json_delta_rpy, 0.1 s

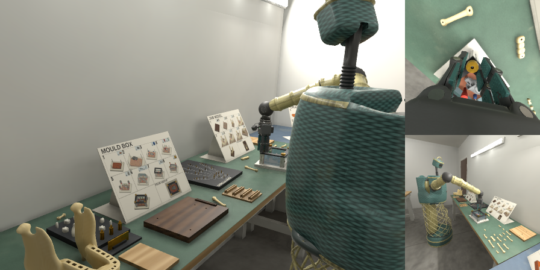R 781 -467 970, 0 0 -100, 87 -50 0, 31. Base. Camera -543 1039 1487, 76 -61 -22, -61 -79 4

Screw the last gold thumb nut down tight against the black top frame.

{"arm": {"position": {"x": 0.1, "y": -0.9, "z": -0.7}, "rotation": {"roll": -0.3, "pitch": 0.2, "yaw": 11.5}}}
